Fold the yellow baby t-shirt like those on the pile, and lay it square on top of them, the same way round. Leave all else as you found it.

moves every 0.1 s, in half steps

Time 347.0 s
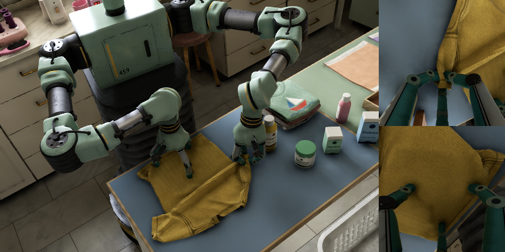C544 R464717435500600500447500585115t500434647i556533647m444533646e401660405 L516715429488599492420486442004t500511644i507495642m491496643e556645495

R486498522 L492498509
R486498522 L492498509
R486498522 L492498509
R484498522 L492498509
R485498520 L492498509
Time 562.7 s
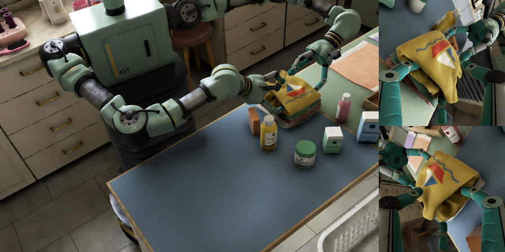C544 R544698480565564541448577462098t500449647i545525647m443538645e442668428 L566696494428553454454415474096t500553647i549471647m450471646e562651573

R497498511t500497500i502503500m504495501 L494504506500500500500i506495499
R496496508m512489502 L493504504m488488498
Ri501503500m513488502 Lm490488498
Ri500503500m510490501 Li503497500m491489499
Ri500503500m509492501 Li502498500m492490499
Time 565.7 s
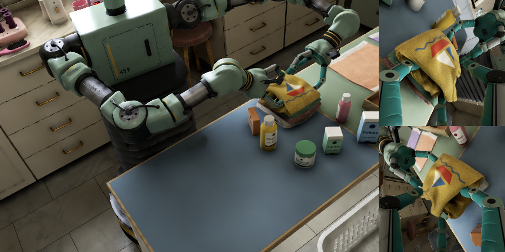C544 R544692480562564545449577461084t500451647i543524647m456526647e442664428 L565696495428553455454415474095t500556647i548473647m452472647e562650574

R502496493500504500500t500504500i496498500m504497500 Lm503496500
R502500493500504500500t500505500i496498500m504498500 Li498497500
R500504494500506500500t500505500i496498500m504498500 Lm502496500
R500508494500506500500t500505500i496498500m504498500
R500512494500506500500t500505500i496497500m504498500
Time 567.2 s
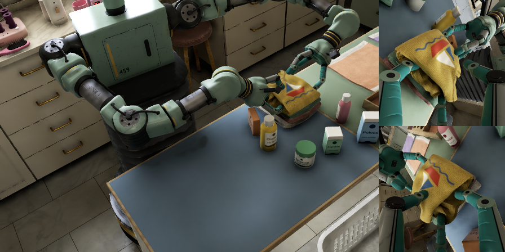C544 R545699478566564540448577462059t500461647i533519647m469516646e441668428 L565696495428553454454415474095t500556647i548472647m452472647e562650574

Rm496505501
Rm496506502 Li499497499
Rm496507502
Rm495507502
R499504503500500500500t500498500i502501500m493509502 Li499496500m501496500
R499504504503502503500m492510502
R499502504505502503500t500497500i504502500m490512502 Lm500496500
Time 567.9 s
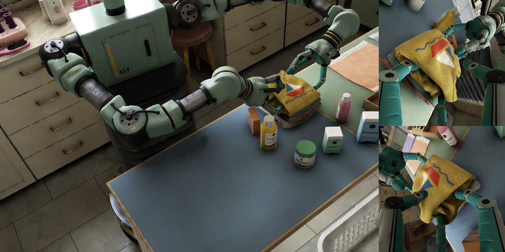C544 R545699478566564540448577463061t500460647i534520647m468517646e441668428 L565696495428553455454415474096t500556647i548472646m452472647e562650574

R498502507m489512501
R497502509t500496500i505503500m487514501 Li500496500
Rm487514501
R496502512t500496500i506504500m485515500
Rm484515500
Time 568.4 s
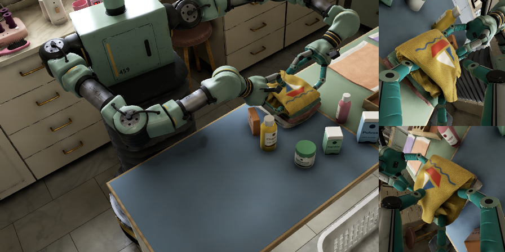C544 R545698479566563541447577464072t500455647i539522646m464521646e441668428 L565696495428553455454415474096t500556647i548472646m452472647e562650574

R496504512t500496500i506504500m482516500
R495504510i505504500m482516500
R496504512t500496500i506504500m481517499
R495504510i505504500m481517499
R496506512t500497500i506504500m479518498
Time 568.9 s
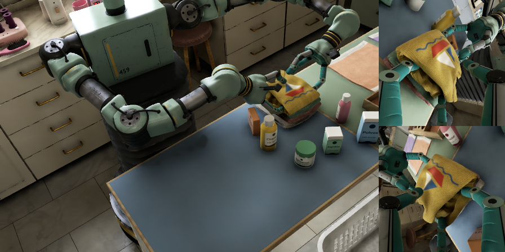C544 R545697480566563541447577465085t500450647i545526646m458524646e442668428 L565696495428553455454415474096t500556647i548472646m452472647e562650574

R495506510498500501500
R495506510t500496500i506504500m479518497
R493508511t500497500m479518497 Li501496500
R494508513t500496500i506504500m478519497
R494508513m479519496
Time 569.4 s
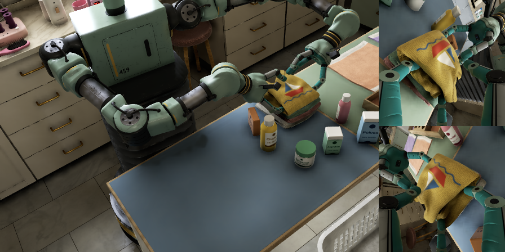C544 R544697481566564541447577465096t500445647i550529647m452527646e442668428 L565696495428553455454415474096t500556647i548472647m451472647e562650574

Rm480519496 Lm501497500
R495508510
Rm481519496
Ri503501500
Ri502501500 Li502496500
Rm482519496
Ri502500500 Lm502497500
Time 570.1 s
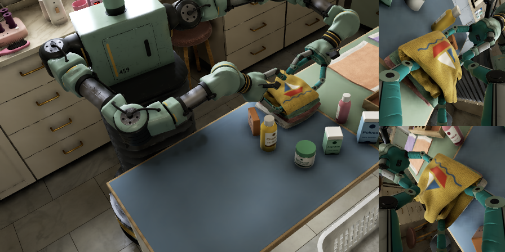C544 R544697481566564541447577465098t500444647i550530647m450528647e442667428 L565696495428553455454415474096t500556647i548473647m451472646e562650574

Ri501500500m483519496
hold
Ri501499499 Li502495500
R496506506 L498500501
R496500506m484519496 L498494501
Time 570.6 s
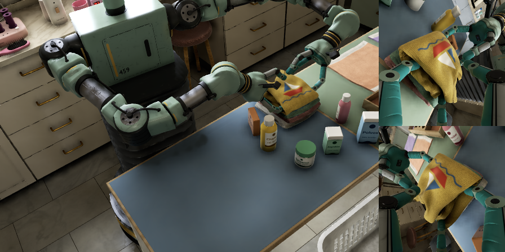C544 R544696481565564541447577465099t500444647i550528646m449528647e442667428 L565696495428553455454415474096t500556647i548472647m451472646e562650574

R496494506i500500501 L498490501
R496490506i499500501m486518496 L501486502
R492488503m489516496 L503484503
R487488498m495509497 L506484506m501500501
R481484494m509491502 L512486511i501500500m499502500
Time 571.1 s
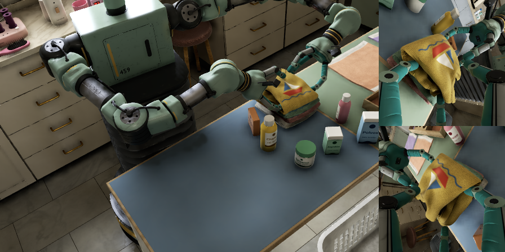C544 R543695481565564540447577464111t500444647i549528647m437545643e442666428 L566694496428553454454415474098t500556647i549468647m453469647e562649574

R472486492m513485503 L515488514i499503500m499503500
R468484494m512485503 L520488516i499504500
R465482495m507491501 L523486518
R465480497m504496500 L523482518
R464476499i499500500 L521478518
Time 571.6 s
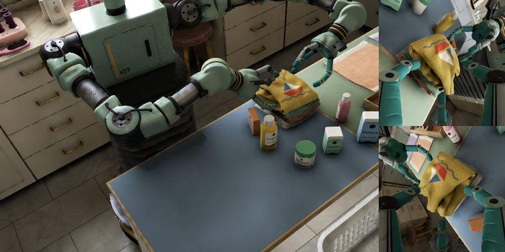C544 R537692480566564540447577464097t500444647i549528647m451528646e438665424 L571692499428553454454415474096t500556647i549472647m452472647e562650574

R468476500 L518478517
R473476501 L515480514
R479480501 L509482509
R484484501 L506486506
L502490506
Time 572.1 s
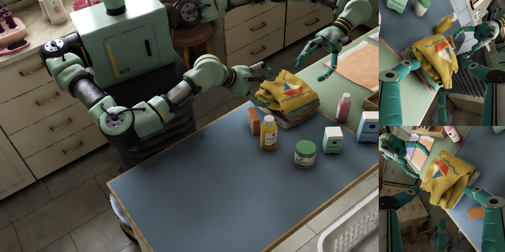C544 R533688480566564540447577464097t500444647i549529647m451528646e435662421 L574689501428553454454415474096t500556647i549472647m452472647e562651573

hold
hold
hold
R499496503500502500500t500504500i496497500m505497500 L494498502t500496500i496502500m504503500
R503494501t500511500i490494500m511494500 L494500500t500489500i490506500m510506500
R508492504499504503500i490494500m511494500 L494504500i490506500m510506500
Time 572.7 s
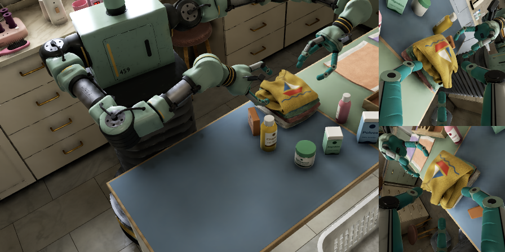C544 R533688480566564540447577464082t500451647i543525647m458524646e435662421 L575689501428553454454415474082t500549647i543475647m458476647e562651573

R512490504499504504500t500509500i492495500m505497500 L491506499t500490500i490506500m510506500
R516488505498506507500t500504500m504498500 L491508499t500498500i496502500m504502500
R519488506498506507500i497498500m503498500 L489510499t500488498i485508497m515508497
R521490506498508507500t500511498i486492497m515491497 L489510497502500499500t500495500i496502500m503502500
R522490508498508507500t500505499i494497498m505497499 L489510497t500489498i487507497m513507497
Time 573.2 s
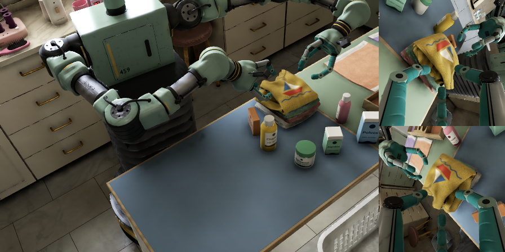C544 R537686481564567537442574466057t500462646i531518646m469518645e439658424 L573691500428553455454415474055t500537646i530482646m470483646e562651573

R523492505498508507500t500499500i502501500m498501501 L488508496t500501501i504498501m496498501
R523494507498508507500t500495501 L486508496i504498501
R523496505498508507500m495503501 L486510496499500498500
R523496507498508507500 L487510498t500502500
R523500505498508507500 L485508499501498497500
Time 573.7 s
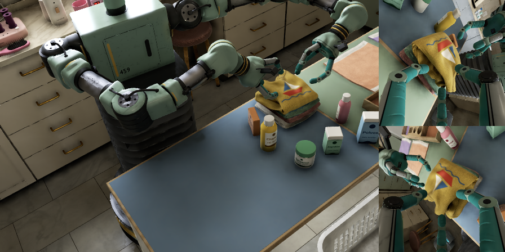C544 R543686482562571532436570468067t500458646i535520646m464521647e444654428 L572694499429553455453415474060t500538647i533481647m467481646e562651573

R523502507498508507500 L484506497
R523506505498508507500 L484506497
R522508508497506505500 L484506495
R518512504 L484506495
R513516506 L484506495
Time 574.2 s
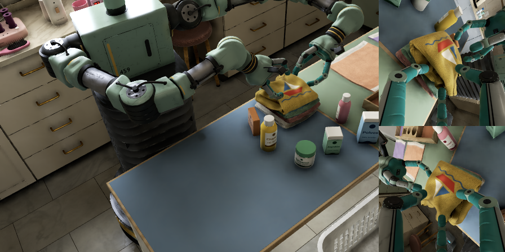C544 R547688483561574529432567470067t500458646i536520646m464521647e449652433 L569695498429554455453416473061t500539646i533481647m467481646e562649574

R508518504500502500500 L484506495
R503522503 L484504495
R501522502 L484504495
R499524503 L487506498
R496522501 L489506499
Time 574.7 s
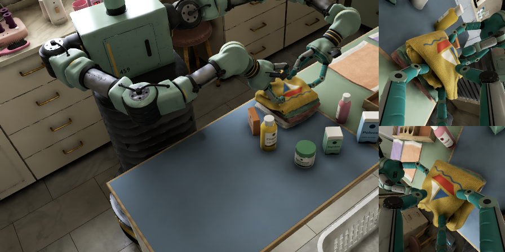C544 R549693483561574529432567471067t500458646i536520646m464521647e450655435 L567697497429554455453416473061t500539646i533481647m467481646e561649574

R496518501 L492506501
R496512501 L494506500
R496508501
L496504499
Ri501501500 Lm499499501
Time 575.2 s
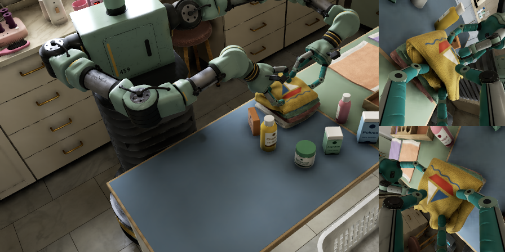C544 R548696483561574528432567471067t500458646i536520646m464521646e449657435 L567698497429554455453416473060t500539646i533482646m467482646e561649574

Li501499500m499498501
Li501498500
hold
R498498501 Li501497501m499496501
hold
Li501497501
hold
Ri501501501 Li501496500m498495500
hold
R498498501500498500500
R497498499500496500500 Li502496501
R497498497500494500500 Lm499495501
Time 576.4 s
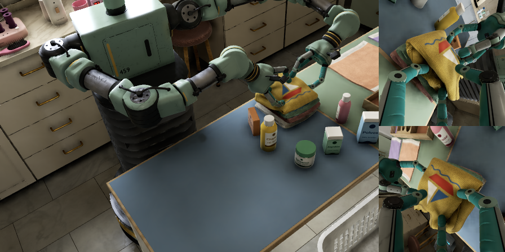C544 R549696483560574529432567470068t500458646i537521647m464521646e450658435 L567698497429554455453416473061t500539646i533481646m467481646e562649574

R498496494500494500500i499500500 L496500501
R497496492500492500500
R497496492500492500500 Li502496501m498495501
R497496492499490498500
R498496494499490498500i500500499
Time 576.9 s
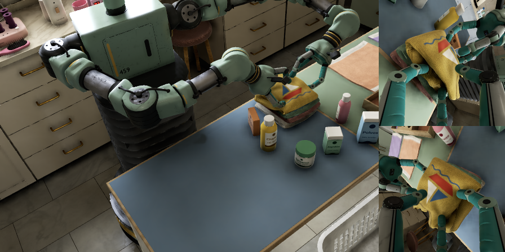C544 R548696481559574533434567466067t500458646i536521647m464521646e449658434 L567698497429554454453416473061t500539646i533481647m467481646e562649574

R497496492499492498500 Lm498495501
R497498492500492500500
R497498492500492500500i501500500 Li503497501
R498498494500490500500
R500498494500490500500
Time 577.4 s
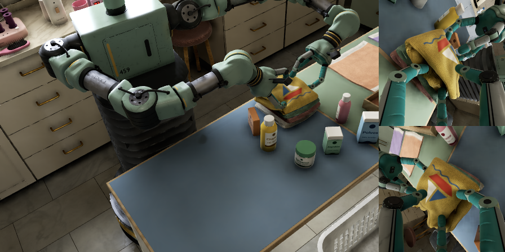C544 R549695480557574536436567462067t500458646i535521646m464521646e449658434 L567698497429554454453416473061t500539646i533481647m467481647e562649574

R500498494500492500500
R499498496500494500500
R497496497500496500500
hold
Lm497495501
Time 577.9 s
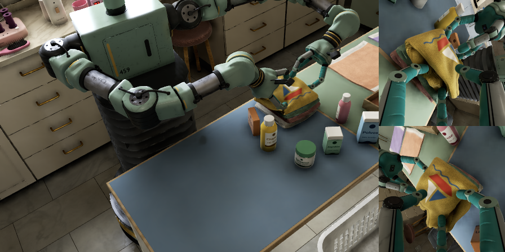C544 R549695479555574538438567460067t500458646i535521646m464521646e449658434 L567698497429554454453416473061t500539646i533481647m467481647e562649574

R498498501
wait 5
R496492501 L496498501
R496486501 L496494501m497494501
R496478501 L496490501
R494472502 L499488503i503497500m497495501
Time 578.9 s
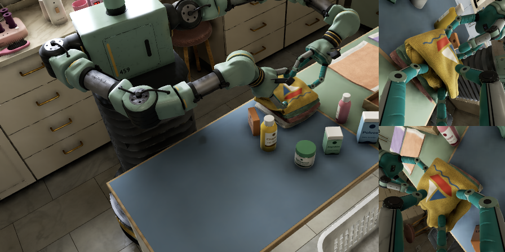C544 R549694479555574538438567460067t500458646i536521646m464521646e449657434 L567698497429554455453416473063t500539646i534480647m466479647e561649574

R488470502501500497500 L501486504
R482470502501500496500 L506486506m498498500
R472474499503502495500 L509488509i499501500m499500500
R465478495502502493500 L513488513i498503499m501503499
R460486494504502494500 L516490516m502504499
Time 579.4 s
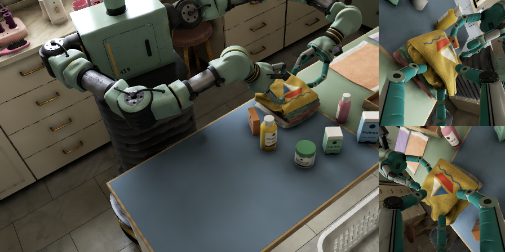C544 R546689479557572538439569461067t500458646i536521646m464521646e446655431 L568696498429554455453416473065t500539646i535479647m464477647e561649575

R459490497504502492500 L518490517i498502500
R458496501 L520492516
R457496504502500493500 L520492516m501501500
R458498506503500495500 L518492515
R458500506504500494500 L515490514
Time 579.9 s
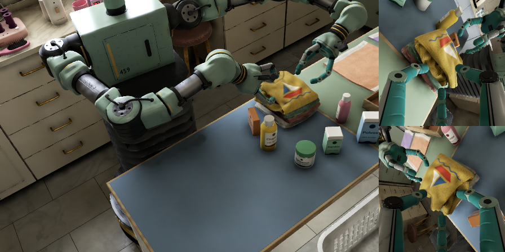C544 R538688479561569539442572463067t500458646i536521646m464521646e439658424 L573695501429554454453416473062t500539646i534481647m466480647e562650574

R457500504504502494500 L513492513
R458500501504502492500 L510492511
R462502500 L507494508
R466504499503500495500 L504494507
R472506499503500495500 L504496505
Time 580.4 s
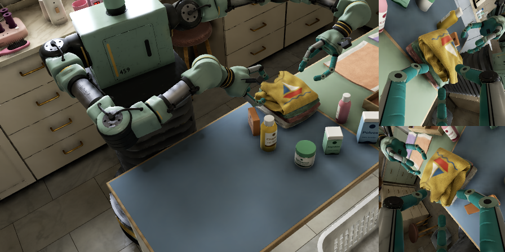C544 R530689479564566540445576465067t500458646i536521646m464521646e433661420 L576694503429554455453416473061t500539646i533481647m467480647e562651573

R480504496
R487502498
hold
hold
hold
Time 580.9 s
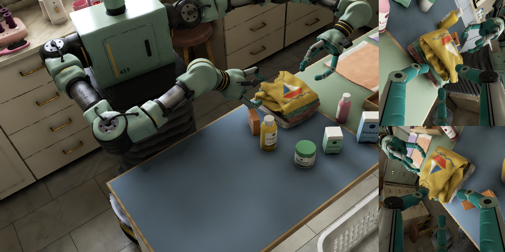C544 R528690478565564541446577466067t500458646i536521646m464521646e430663418 L577694503429554455453416473061t500539646i533481647m467480647e562652573

R506504498495494504500
R513512496489488506500
R516522499487488504500
R514528504487490500500
R511528507490494495500
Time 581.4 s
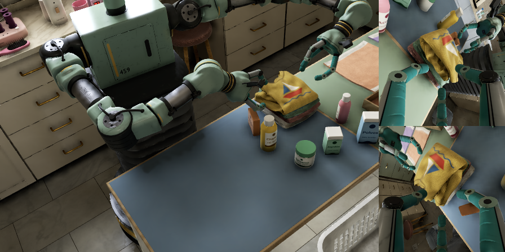C544 R531694478561568541447573458067t500458646i536521646m464521646e433662420 L577694503429554455453416473061t500539646i533481647m467480647e562652573

R509528508492494494500
R509526508
R509522509495498497500
R510516511497502499500
R512510511500504500500
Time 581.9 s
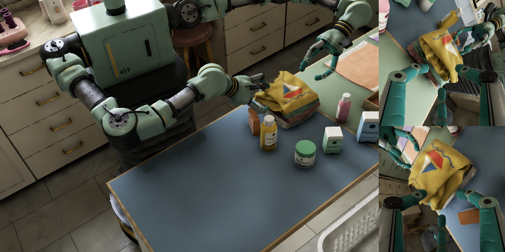C544 R533699480562568539449573454067t500458646i536521646m464521646e435665422 L577694503429554455453416473061t500539646i533481647m467480647e562652573

R511504509503506501500
R511500507505506503500
R511498507505508503500
R511494509505508503500
R511492509506508504500
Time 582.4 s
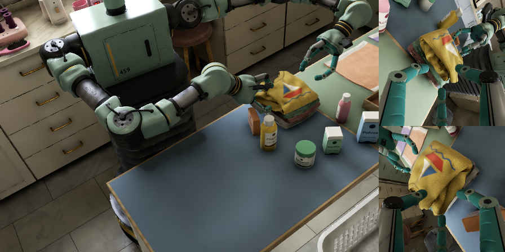C544 R536699481563568538446573459067t500458646i536521646m464521646e438665424 L577694503429554455453416473061t500539646i533481647m467480647e562652573

R511490507506508504500
R510490505506508504500
R508490506505506503500
R506490506504506501500
R506490504503506501500
